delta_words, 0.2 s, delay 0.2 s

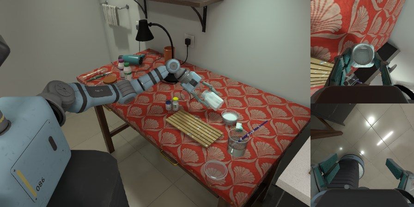R 142 584 82, 0 100 0, -7 0 -100, 120. L 212 567 795, 73 65 -21, 68 -64 36, 57. Camera 651, -4 59 81, 100 7 0

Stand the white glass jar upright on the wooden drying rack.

R right 0 tipaway 0 L left 14 up 9 near 11 tipaway 17 cw 18 tipright 2 close 12
